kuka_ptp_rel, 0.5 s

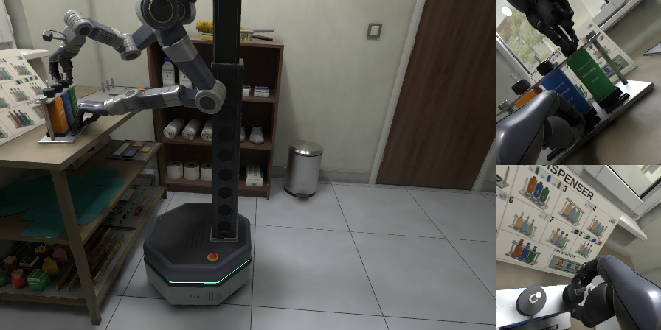R joints 8 60 -71 91 19 -108 87, 508 -26 933, 1 1 -100, 90 -44 1, 26, tips 10 26 124, 24 68 125, 6 66 124, -10 43 56, -22 41 51. L joints 27 -29 -43 98 -91 -15 75, 430 48 789, 58 -2 -81, -81 2 -58, 0, tips 14 -48 122, 21 -55 126, 3 -51 126, -13 -47 122, -28 -49 109. Torso joints 577. Base. Camera -147 1175 1199, -5 -89 -45, -100 3 5

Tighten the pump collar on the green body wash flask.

R: PTP_REL {A1 7.71, A2 -0.32, A3 -2.81, A4 5.55, A5 3.85, A6 11.06, A7 -15.35}
R: GRIP(31.6)
R: SET_thumb({thumb_x -12.4, thumb_y -20.3, thumb_z 4.3})
R: SET_index({index_x 1.3, index_y 11.8, index_z 2.4})
R: SET_middle({middle_x 0.5, middle_y 9.8, middle_z 2.3})
R: SET_ring({ring_x 0.2, ring_y -1.5, ring_z 0.3})
L: PTP_REL {A1 0.13, A2 -0.08, A3 -0.16, A4 0.13, A5 0.26, A6 -0.04, A7 -0.41}
L: GRIP(0.1)
